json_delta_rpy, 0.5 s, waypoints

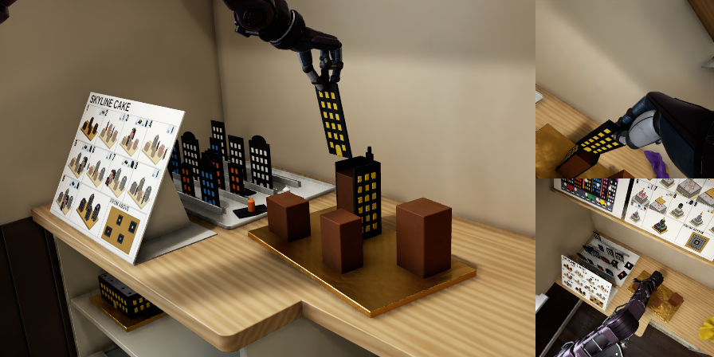R 105 -740 307, 5 -26 -96, 14 -95 26, 0, tips 13 30 105, 20 42 105, 6 44 105, -8 35 50, -18 34 45. Base. Camera -846 -255 486, 89 -34 -31, -38 -92 -8

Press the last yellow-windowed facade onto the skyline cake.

{"arm": {"position": {"x": 4.2, "y": -1.9, "z": -1.5}, "rotation": {"roll": 0.0, "pitch": 0.2, "yaw": 0.0}, "thumb": {"thumb_x": 2.1, "thumb_y": 8.9, "thumb_z": -2.8}, "index": {"index_x": -1.3, "index_y": -2.4, "index_z": -0.8}, "middle": {"middle_x": -0.4, "middle_y": -3.6, "middle_z": -1.8}, "ring": {"ring_x": 0.0, "ring_y": 0.1, "ring_z": -0.1}, "little": {"little_x": 0.2, "little_y": 0.0, "little_z": -0.1}}, "base": {"forward": -7.0, "left": 4.2, "turn_left": -0.5}}
